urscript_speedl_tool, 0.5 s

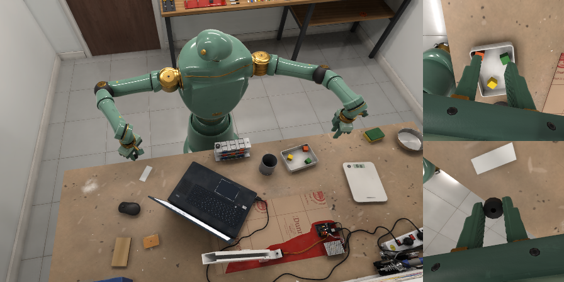R -371 1121 612, -1 100 -1, -47 -1 -88, 23. L 603 1056 704, 0 100 0, -5 0 -100, 31. Base. Camera 2036, 0 85 53, 100 0 0

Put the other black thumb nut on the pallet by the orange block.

speedl(in_tool([0.189, -0.134, -0.055, 0.00, 0.00, -1.02]), a=5) # right
rq_move(253) # right
speedl(in_tool([0.000, 0.000, 0.000, 0.00, 0.00, 0.00]), a=5) # left
rq_move(184) # left
set_base([0.000, 0.000, 0.000])
